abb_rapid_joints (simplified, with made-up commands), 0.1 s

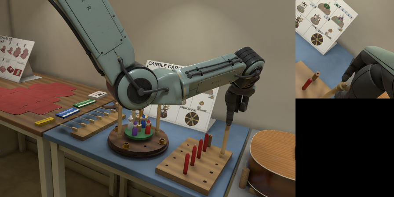R joints 37 25 79 27 -74 -44, 648 -299 185, 5 0 -100, 99 11 5, 15, tips 20 32 149, 20 79 150, 8 53 89, -13 48 79. Torso joints 780. Base. Camera -221 -413 527, 84 43 -34, 48 -87 7
MoveAbsJ [37.2,25.3,78.5,27.1,-74.3,-44.0], v10, fine, tool0;
g_MoveTo 15.1;
Set_thumb [19.6,31.6,148.5];
Set_index [20.5,79.0,150.3];
Set_middle [7.9,52.6,89.2];
Set_ring [-13.5,48.5,79.3];
Set_torso [780.0];
Set_base [0.0,0.0,0.0];

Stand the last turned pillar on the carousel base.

MoveAbsJ [37.3,25.3,78.4,27.1,-74.1,-44.1], v20, fine, tool0;
g_MoveTo 9.9;
Set_thumb [19.6,35.5,148.5];
Set_index [21.4,73.6,150.2];
Set_middle [7.7,53.0,89.0];
Set_ring [-13.5,48.1,78.9];
